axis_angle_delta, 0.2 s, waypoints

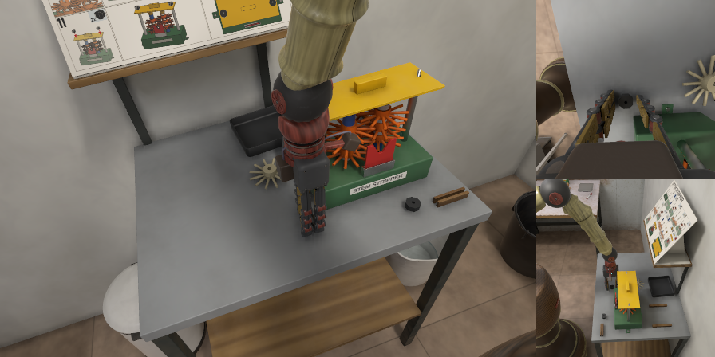R 517 146 24, 0 0 -100, 100 5 0, 44. Base. Camera 125 263 545, 70 -9 -71, -24 -97 -11

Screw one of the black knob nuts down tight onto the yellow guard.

position: 0.1 0.0 0.0; rotation: -0.17 -0.02 0.99 0.7; gripper: 1.7
base: 0.0 0.0 0.0
